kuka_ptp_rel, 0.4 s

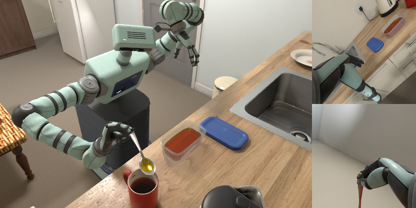R joints 91 105 -77 111 73 87 -31, 627 -345 118, 87 39 29, -29 -7 95, 0, tips 13 34 104, 20 42 105, 6 43 105. L joints 169 62 -86 99 145 -117 112, 503 65 164, 0 0 -100, -100 0 0, 81, tips 13 10 103, 18 -89 104, 3 -90 105. Torso joints 33. Camera 1048 -659 616, -56 57 -60, 71 70 0

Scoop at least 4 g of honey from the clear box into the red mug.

R: PTP_REL {A1 0.08, A2 5.57, A3 0.64, A4 -7.04, A5 -3.27, A6 -7.73, A7 27.99}
R: GRIP(0.1)
L: PTP_REL {A1 0.03, A2 0.09, A3 0.00, A4 0.07, A5 0.02, A6 -0.01, A7 0.00}
